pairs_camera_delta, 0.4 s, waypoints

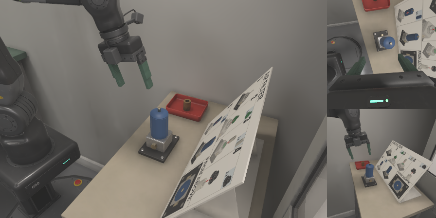R -80 -72 648, 26 80 54, 82 11 -57, 92. Camera 1443, 0 -80 -60

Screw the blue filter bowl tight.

position x=-35 y=-19 z=-8 rotation rx=-3.6 ry=-4.2 rz=-10.2
